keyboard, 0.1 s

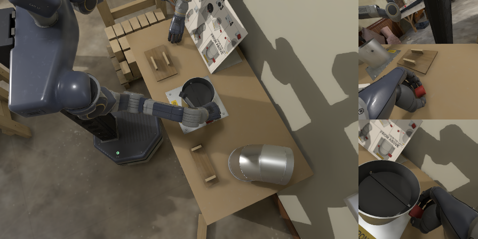R 106 1073 365, -6 100 6, 85 2 52, 30, tips 15 23 124, 22 70 125, 4 68 125, -13 65 121, -27 66 109. L -64 1167 856, -17 98 4, 22 0 97, 29, tips 15 -24 125, 21 -68 126, 4 -69 125, -12 -68 122, -27 -71 109. Base. Camera 1967, -2 95 30, 100 2 0

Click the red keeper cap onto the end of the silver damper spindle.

R> x15 L> x9 thumb 0 -2 0 index 0 2 0 middle 0 1 0 ring 0 2 0 little 0 2 0
